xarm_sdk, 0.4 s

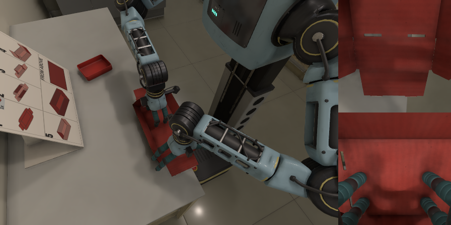R 342 6 16, 0 0 -100, 1 100 0, 67, tips 19 -42 131, 19 41 131, -19 42 131, -19 -42 131. L 337 197 34, 0 0 -100, -100 1 0, 112, tips 18 88 118, 19 -86 119, -19 -87 118, -19 87 118. Base. Camera 483 385 633, -26 -49 -83, -90 43 3
right.set_servo_cartesian([342.0, 6.3, 16.0, -180.0, 0.0, 179.5])
right.set_gripper_position(511)
right.move_thumb(18.7, -41.9, 131.3)
right.move_index(18.6, 41.5, 131.1)
right.move_middle(-18.6, 42.1, 131.2)
right.move_ring(-18.6, -42.0, 131.2)
left.set_servo_cartesian([336.6, 197.1, 33.6, 179.9, -0.1, -90.6])
left.set_gripper_position(850)
left.move_thumb(18.1, 87.6, 118.1)
left.move_index(18.6, -86.4, 118.5)
left.move_middle(-18.6, -86.5, 118.5)
left.move_ring(-18.6, 86.9, 118.3)
base.move(0.0, 0.0, 0.0)

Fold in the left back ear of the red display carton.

right.set_servo_cartesian([342.7, 4.5, 7.1, -179.7, 0.0, 179.6])
right.set_gripper_position(540)
right.move_thumb(18.7, -43.2, 131.6)
right.move_index(18.6, 42.7, 131.4)
right.move_middle(-18.6, 42.3, 131.0)
right.move_ring(-18.6, -43.2, 131.5)
left.set_servo_cartesian([295.2, 193.3, 14.0, 180.1, -0.1, -90.7])
left.set_gripper_position(849)
left.move_thumb(18.1, 87.8, 118.0)
left.move_index(18.6, -87.4, 118.2)
left.move_middle(-18.6, -87.3, 117.8)
left.move_ring(-18.6, 88.1, 118.2)
base.move(-0.1, 0.0, 0.0)
